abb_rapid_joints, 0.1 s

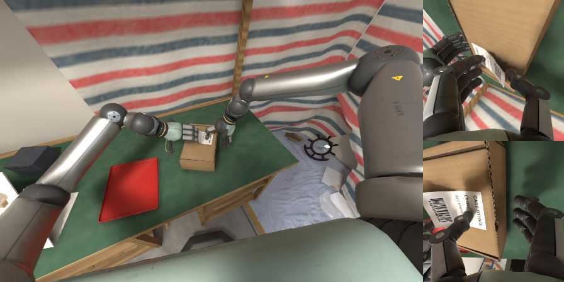R joints 107 35 -123 99 -44 13 -97, 576 -113 813, 11 34 -93, -27 -89 -36, 69, tips 0 -45 145, 23 42 147, 0 42 147, -23 43 147. L joints 50 32 -44 102 -71 -15 28, 576 5 857, 25 -66 -71, 38 74 -56, 40, tips 0 30 145, 23 -28 147, 0 -28 147, -23 -28 147. Torso joints 631. Base. Head -10 50. Camera 130 -13 1353, 63 -11 -77, -17 -99 0
T_ROB_R: MoveAbsJ [106.7,35.1,-123.0,99.4,-43.7,12.7,-96.8], vmax, fine, tool0;
T_ROB_R: g_MoveTo 69.5;
T_ROB_R: Set_thumb [0.0,-44.8,144.9];
T_ROB_R: Set_index [23.0,42.5,146.6];
T_ROB_R: Set_middle [0.0,42.3,146.6];
T_ROB_R: Set_ring [-23.0,42.6,146.7];
T_ROB_L: MoveAbsJ [50.2,32.1,-44.0,101.8,-71.4,-15.3,27.8], vmax, fine, tool0;
T_ROB_L: g_MoveTo 40.0;
T_ROB_L: Set_thumb [0.0,29.9,145.0];
T_ROB_L: Set_index [23.0,-27.7,146.6];
T_ROB_L: Set_middle [0.0,-27.7,146.8];
T_ROB_L: Set_ring [-23.0,-28.1,146.8];
Set_torso [630.5];
Set_base [0.0,0.0,0.0];
Set_head [-9.9,50.0];

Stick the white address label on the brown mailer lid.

T_ROB_R: MoveAbsJ [106.5,34.4,-123.3,99.0,-44.2,12.7,-96.6], vmax, fine, tool0;
T_ROB_R: g_MoveTo 67.4;
T_ROB_R: Set_thumb [0.0,-41.9,145.0];
T_ROB_R: Set_index [23.0,42.8,146.7];
T_ROB_R: Set_middle [0.0,42.7,146.6];
T_ROB_R: Set_ring [-23.0,43.0,146.7];
T_ROB_L: MoveAbsJ [50.5,34.1,-44.9,103.0,-70.5,-14.0,28.2], vmax, fine, tool0;
T_ROB_L: g_MoveTo 40.2;
T_ROB_L: Set_thumb [0.0,30.0,145.0];
T_ROB_L: Set_index [23.0,-28.4,146.6];
T_ROB_L: Set_middle [0.0,-28.4,146.7];
T_ROB_L: Set_ring [-23.0,-27.9,146.7];
Set_base [0.0,-0.2,0.0];
